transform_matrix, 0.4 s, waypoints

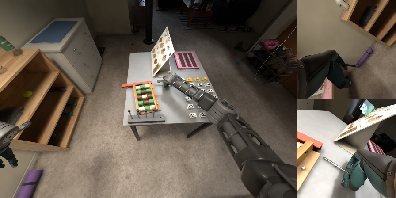R 725 -363 6, 0 0 -100, 91 -41 0, 5, tips 17 32 106, 18 61 107, 6 43 74, -10 40 65. L 427 545 185, -47 16 -87, -28 -96 -2, 21, tips 15 -21 124, 15 -72 125, 7 -44 74, -10 -41 66. Base. Head -20 57. Camera 225 -24 694, 51 -19 -84, -35 -94 0
right matrix: 0.405 0.914 0.002 0.725 0.914 -0.405 0.003 -0.363 0.003 0.001 -1.000 0.006; gripper: 0.005; thumb: 0.017 0.032 0.106; index: 0.018 0.061 0.107; middle: 0.006 0.043 0.074; ring: -0.010 0.040 0.065
left matrix: 0.837 -0.283 -0.469 0.427 -0.236 -0.959 0.156 0.545 -0.494 -0.020 -0.869 0.185; gripper: 0.021; thumb: 0.015 -0.021 0.124; index: 0.015 -0.072 0.125; middle: 0.007 -0.044 0.074; ring: -0.010 -0.041 0.066
base: 0.000 0.000 0.000
head: -0.355 1.001

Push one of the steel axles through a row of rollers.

right matrix: 0.405 0.914 0.003 0.726 0.914 -0.405 0.002 -0.362 0.003 0.002 -1.000 -0.004; thumb: 0.017 0.033 0.106; index: 0.018 0.061 0.108; middle: 0.006 0.044 0.074; ring: -0.010 0.040 0.066
left thumb: 0.014 -0.021 0.124; ring: -0.010 -0.040 0.066
head: -0.354 1.001
